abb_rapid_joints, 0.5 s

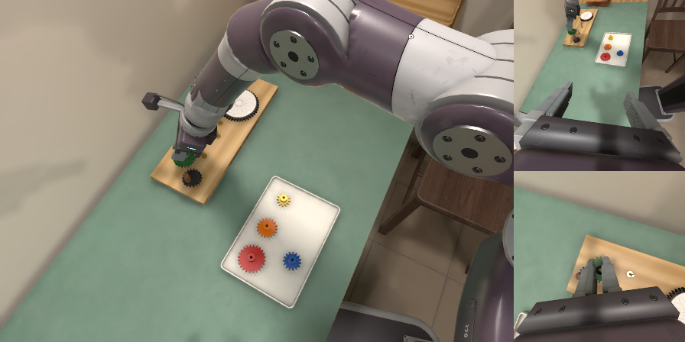R joints 23 81 -5 73 66 18 82, 619 -356 907, 47 11 -88, 22 -97 0, 15. L joints 15 47 -4 119 66 52 1, 430 122 1087, 7 -73 -68, -95 16 -27, 94. Torso joints 863. Base. Camera 349 -54 1542, 13 -41 -90, -98 -22 -5
T_ROB_R: MoveAbsJ [23.0,80.9,-5.1,72.6,66.3,18.2,82.5], vmax, fine, tool0;
T_ROB_R: g_MoveTo 14.5;
T_ROB_L: MoveAbsJ [15.4,46.8,-3.8,119.4,65.8,52.4,0.6], vmax, fine, tool0;
T_ROB_L: g_MoveTo 94.0;
Set_torso [863.1];
Set_base [0.0,0.0,0.0];

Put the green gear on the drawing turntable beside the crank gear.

T_ROB_R: MoveAbsJ [23.1,81.5,-5.3,71.9,65.7,18.4,83.2], vmax, fine, tool0;
T_ROB_R: g_MoveTo 0.3;
T_ROB_L: MoveAbsJ [15.4,46.9,-3.8,119.3,65.7,52.5,0.6], vmax, fine, tool0;
